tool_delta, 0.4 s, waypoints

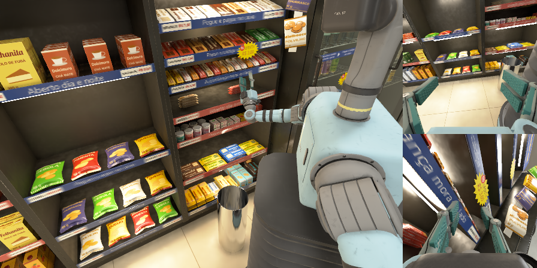R 227 393 1147, 1 -62 78, 61 -62 -50, 47. L -17 734 199, -43 29 85, 90 13 41, 120. Camera 1560, -4 55 84, 100 6 0

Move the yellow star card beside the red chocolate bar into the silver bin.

R505524543488507497500 L500500500
